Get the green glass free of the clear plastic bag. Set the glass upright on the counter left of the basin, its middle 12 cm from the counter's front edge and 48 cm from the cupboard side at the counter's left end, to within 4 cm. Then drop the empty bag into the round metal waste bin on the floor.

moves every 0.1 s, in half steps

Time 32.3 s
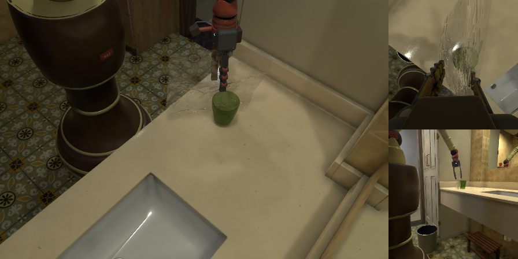C554 R524677424503599483515483403044e453539475

R496496499500500500460
R498498499500500500464
hold
hold
hold
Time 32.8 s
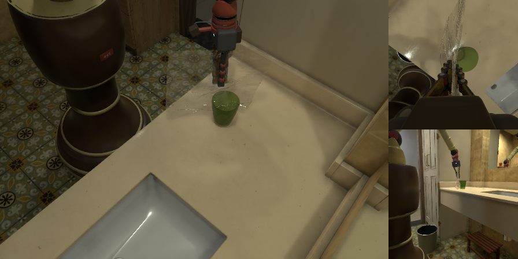C554 R524677424503599484515483403001e453539475

hold
hold
R497496501
R498500506
R501506509
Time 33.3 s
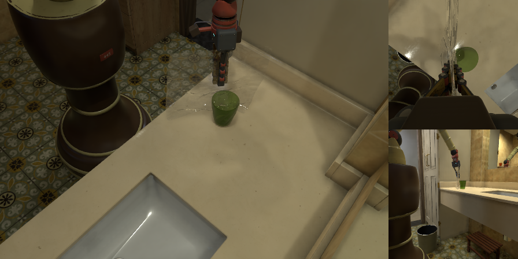C554 R524677425503599484515483403001e453540475

R503510511
R503512511
R501512509
R500514508
R498516506
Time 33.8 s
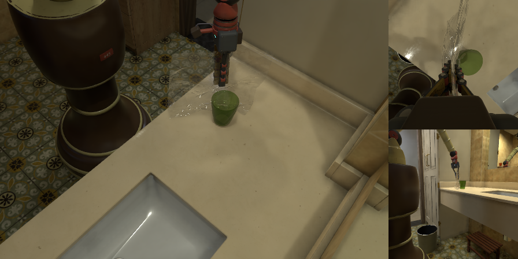C554 R525681427503599483515483403001e455541476

R496516505
R497516503
R497516503
R497512501500498500500
hold
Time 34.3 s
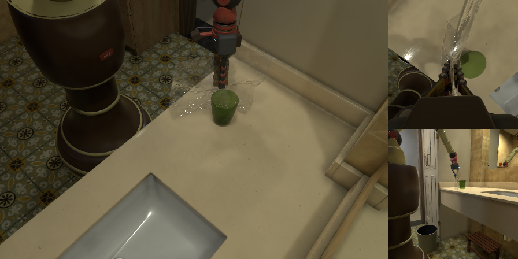C554 R525684428503599483515483403001e456543476

hold
hold
hold
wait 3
R494504498
R494508498500500500500
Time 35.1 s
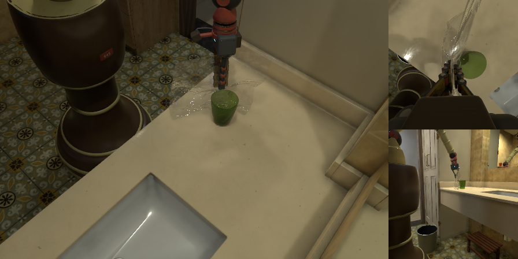C554 R525684428503598483516483403001e456543475

R496512499
R496514499
R494518498
R494522498
R494520498
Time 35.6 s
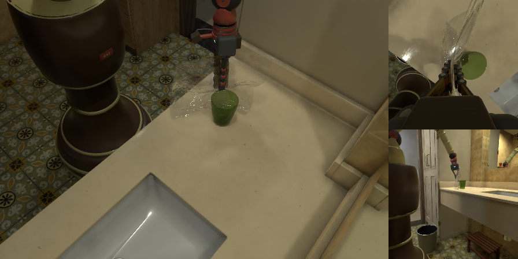C554 R525685428503598482515481403001e457544475

R494524498
R494526498
hold
hold
hold
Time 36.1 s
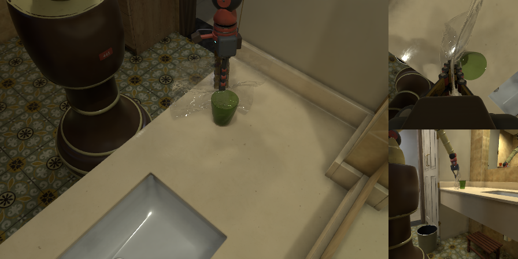C554 R526686428503598481515481403001e458545475

R492526500
R491530501
R491536501
R491540501
R489544501
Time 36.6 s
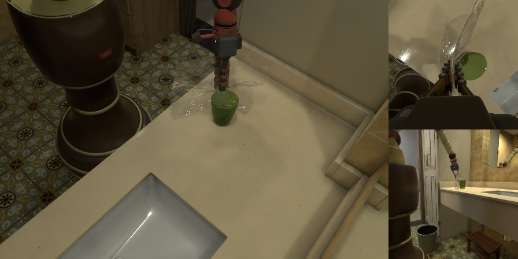C554 R526686428503598480515480403001e458545475

R490548499
R490548499
hold
hold
R498500499501500503500
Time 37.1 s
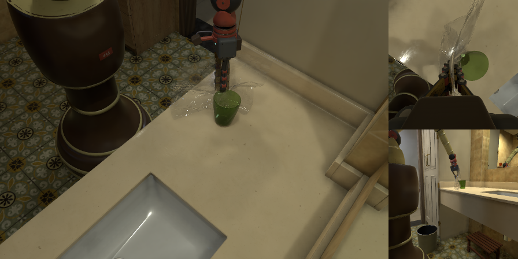C554 R526687428505598480515480403001e458546475

R496500499
hold
hold
hold
hold
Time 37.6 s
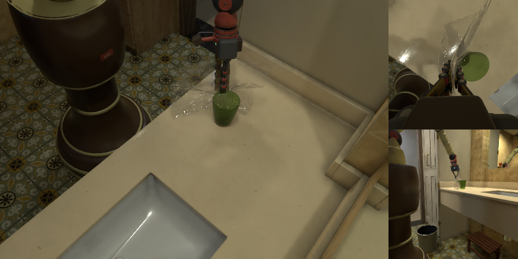C554 R526688428503598480516480403001e458546475

hold
hold
hold
R497500501
R497502501
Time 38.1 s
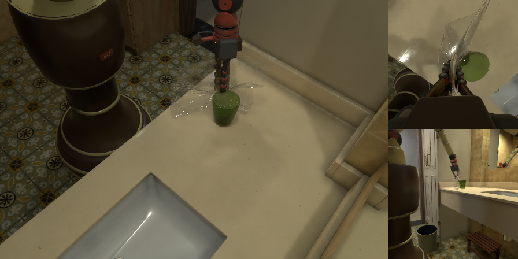C554 R526688428503598480516480403001e458546475

R497506501
R496506499
R496506499
hold
hold
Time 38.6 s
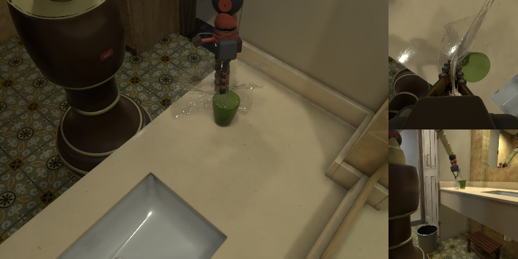C554 R526689428503598480516480403001e459546475

hold
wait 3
R496492501
R496486501
R497482501
R497482501
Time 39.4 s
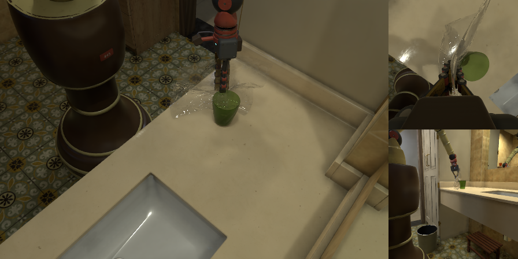C554 R526688428503598481516480403001e458545476

R498482499
R498482499
hold
hold
hold
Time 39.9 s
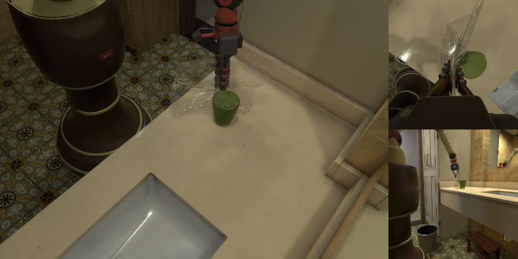C554 R526685428503598481516480403001e457544476

hold
hold
R498488499
R498482499
R496478499
R497480497
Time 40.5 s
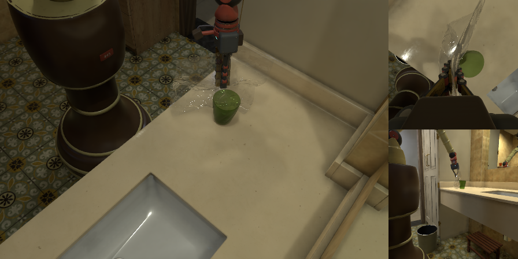C554 R526682428503598481516480403001e456543476

R498482493
R499484489
R500484487
R500484487
R499484491
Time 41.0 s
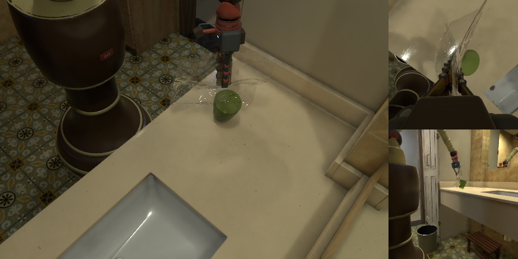C554 R527679425503598481516480403001e455541476

R498484493
R497482495
R497482495
R497482497
R499484497
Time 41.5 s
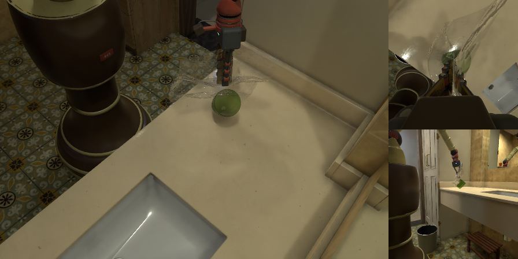C554 R527676424503598481516480403001e454540476

R498488499
hold
hold
hold
hold
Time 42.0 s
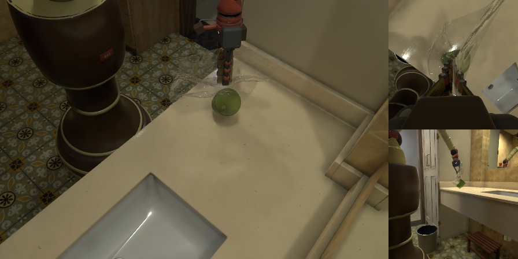C554 R527675424503598481516480403001e454540476

hold
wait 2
R496500507
R495506515
R493508521
R495506524
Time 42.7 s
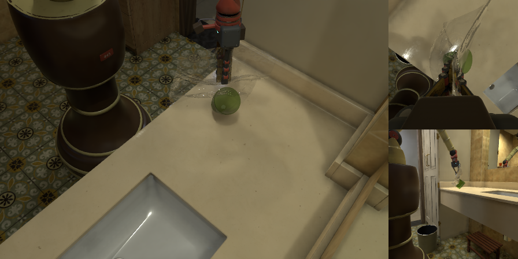C554 R526677427503598480516480403001e454540477

R492506525
R492506525
R492508525
R494508525
R494510525
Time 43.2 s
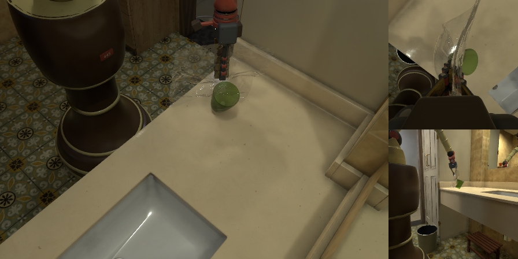C554 R525679433503598480516480403001e454539480

R495508524
R493510521
R494510519
R495512517
R495512515
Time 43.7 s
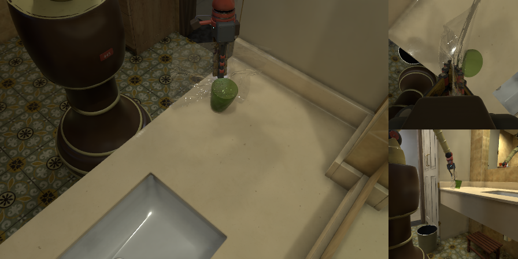C554 R524683439503598480516480403001e455540482

R495512515
R496510513
R495504509
hold
hold
hold
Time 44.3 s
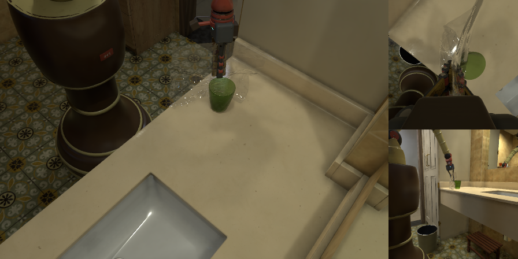C554 R524685441503598480516480403001e455541483

R497500501
R497504501
R498506499
R498508499
R496510499
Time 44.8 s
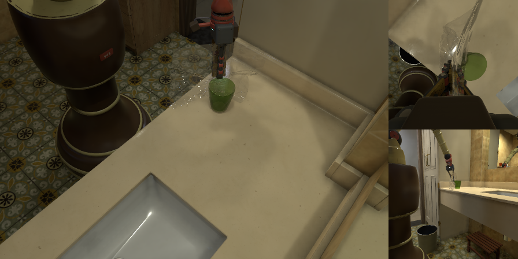C554 R524687441503598480516480403001e456542483

R496512499
R496510499
R496510499
R496512499
R496512499
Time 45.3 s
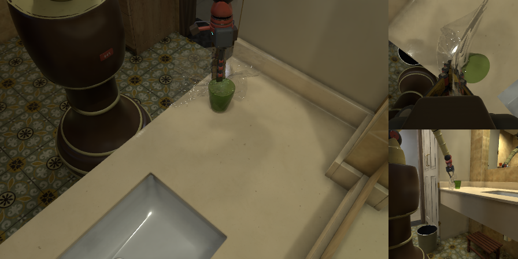C554 R524690441503598480516480403001e457543482

R496512501
R496512501
R496510499
R498508499
R497506501
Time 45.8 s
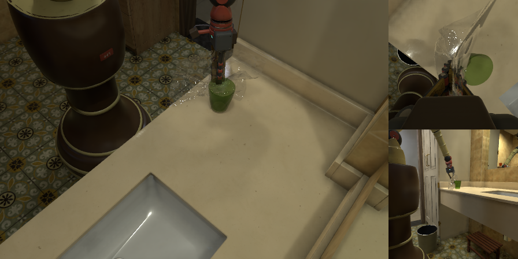C554 R524693441503598480516480403001e459545482

hold
hold
hold
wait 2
R496502501508500500500
R495504503516500501500
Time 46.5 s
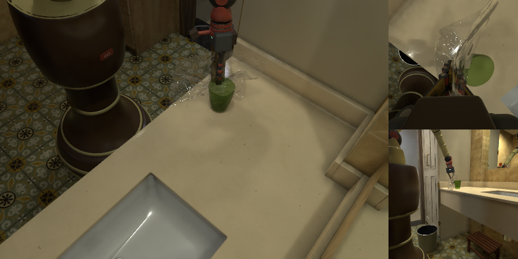C554 R524693441503598483516483403001e459545481

R495504503520500502500
R495504503522500505500
R494504505522500505500
R494504506522500503500
R494504506524500503500
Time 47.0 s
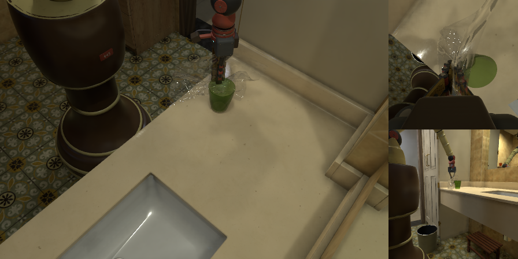C554 R524692442501600498516497401001e460546476

R493504508526500504500
R493506508528500504500
R493506508526500504500
R493506508522500503500
hold
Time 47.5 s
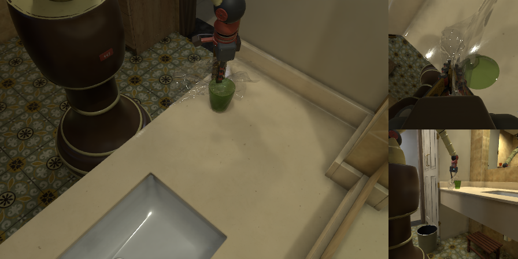C554 R524691442499600510515510402002e460548471

hold
R493510508510498501500
hold
hold
R492510506518500503500
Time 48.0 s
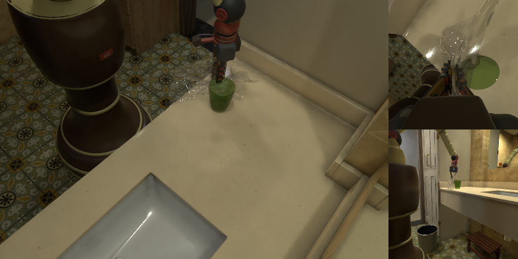C554 R524691442499599510515510402003e460548471

R491512508524500503500
R491512508526500504500
R491514510529498503500
R490514512530498503500
R492514512530500505500
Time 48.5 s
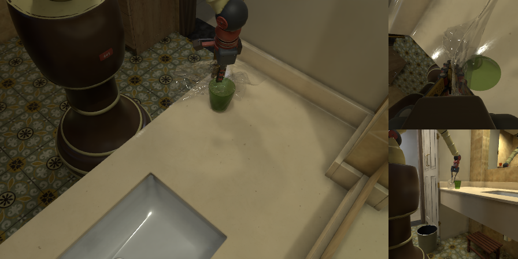C554 R524691442497597522515522404004e461551467

R492516512526500504500
R490516512
hold
hold
hold
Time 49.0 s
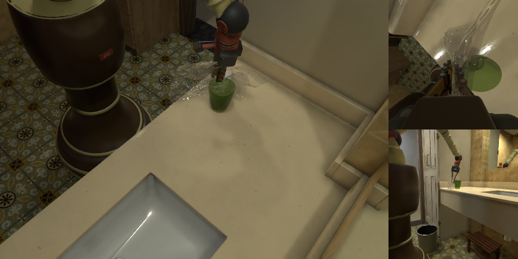C554 R524691442497597526515526404004e462552466

hold
hold
hold
R489514509511500504500
hold
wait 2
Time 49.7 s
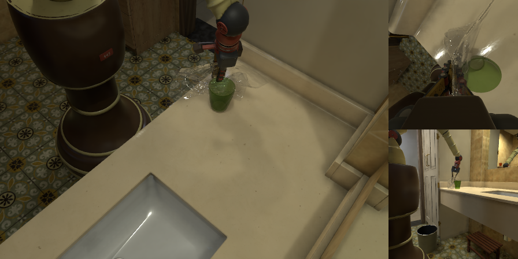C554 R525691443497596527516527405002e462552465

hold
hold
hold
hold
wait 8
R489514507
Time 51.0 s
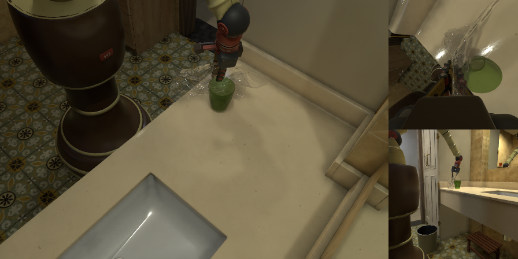C554 R525691443497596528516528405001e462553465

hold
hold
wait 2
R490516505497502501500
R491516503490502499500
R491516503484500499500
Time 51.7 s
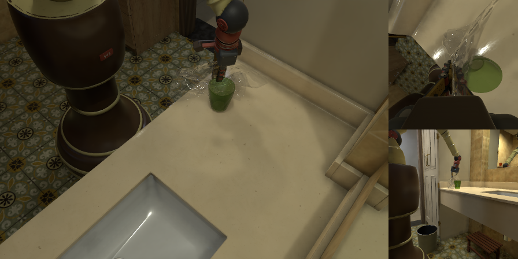C554 R525692443498598521516521404001e462552467

R491514501482500498500
R492510498480502498500
R492506498480502498500
R493502496478500497500
R495498496478500495500
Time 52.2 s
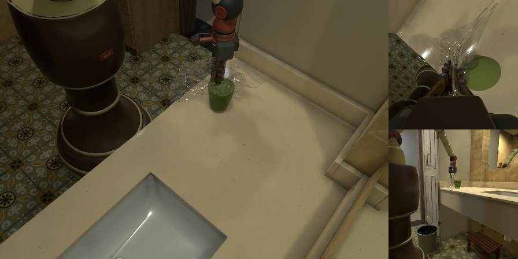C554 R524693442500600501516501401001e460548474

R497496497476500495500
R497492495476500497500
R499492496476500497500
R499492496476500497500
R498492499482500497500
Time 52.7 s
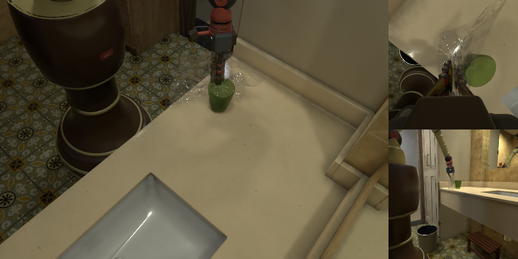C554 R524693441503598483516482403001e459545481

R499488502486500498500
R496490505484500497500
R496488505478500495500
R496488507476500497500
R498486508478500497500
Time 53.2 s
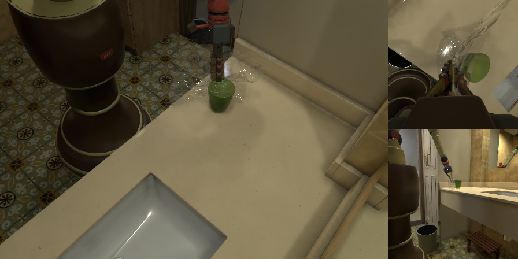C554 R524690442506593464515464408001e457544487

R499488504482500497500
R497490501489500496500
R497494501494500498500
hold
hold
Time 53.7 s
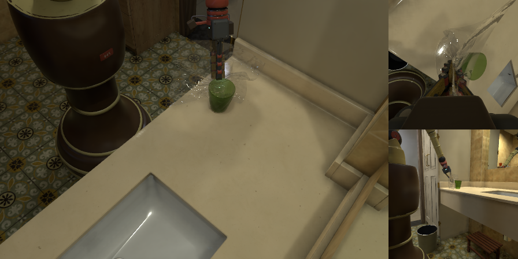C554 R524689443508590458514457411001e455545491

hold
R496500499
R496504499500500500520
R496504499
hold
hold
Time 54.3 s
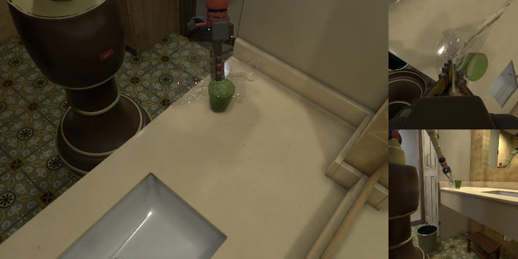C554 R524691443507590458514457411002e456546491

hold
hold
hold
hold
R497494501
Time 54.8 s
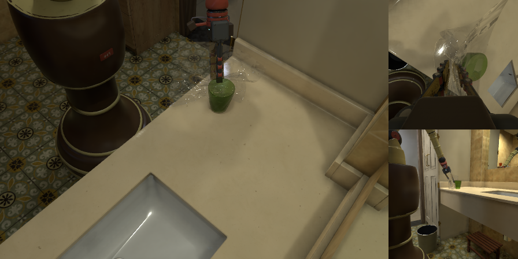C554 R524690443507590458514457411021e456546491

R497488503
R496478507
R495470511
R494466513
R495470511
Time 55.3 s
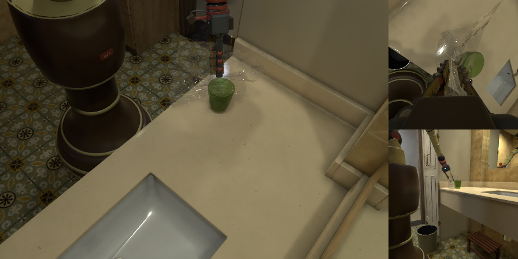C554 R523685445508590458514457411021e453543493

R498478508
R496488505
hold
hold
hold
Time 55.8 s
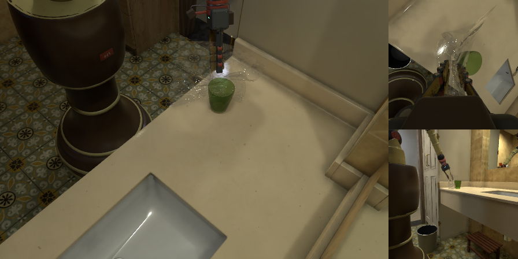C554 R523683446507590458514457411021e452541494

R496482505500500500513
R496466513
R495444524
R492430531
R491412537502498501500
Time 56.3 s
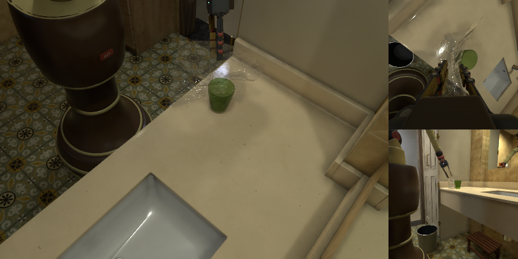C554 R522671451508590457515457411034e446535497

R492402533501492503500
R493414508505480506500
R497438484508470509500
R500458466508466509500
R504468461508466509500
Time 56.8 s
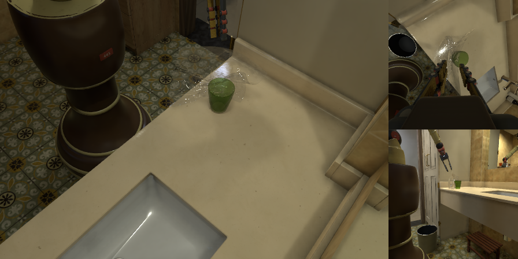C554 R522654450512593464537463415034e436524498

R499470462508464509500
R499468464508464507500
R498470466506464506500
R501476465506464508540
R502486465506464508540
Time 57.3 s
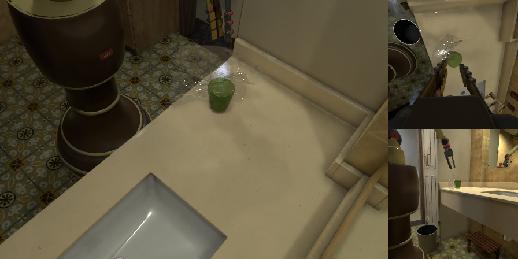C554 R523647441515596476565472429034e434520492

R503492463508466509540
R501500465508466509540
R502502465506464506540
R502504467506464506540
R501506469506464508540
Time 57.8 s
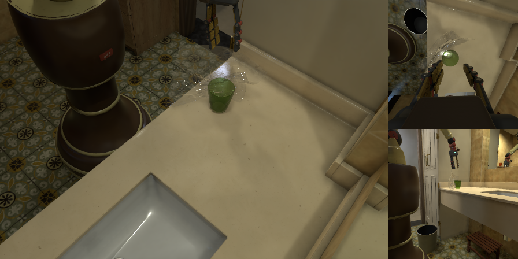C554 R524648432513598488586482453062e438523485

R503506470508464509540
R504506468508464507536
R502508467506466506500
R501512471506466506500
R500526479506464508500
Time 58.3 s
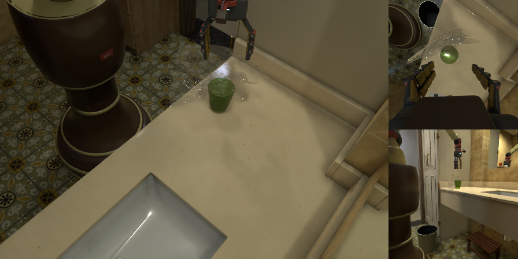C554 R526651425509600498597491479101e444528476

R500544487506464508500
R500566500508466507500
R498578508508466507500
R495580511506470506500
R496570511505474506500
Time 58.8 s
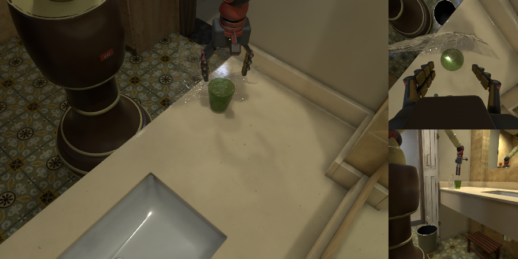C554 R526671425500600507599499512102e454539468

R497550510503480503500
R496532505502488501500
R496512501500494500500
R496502501
hold
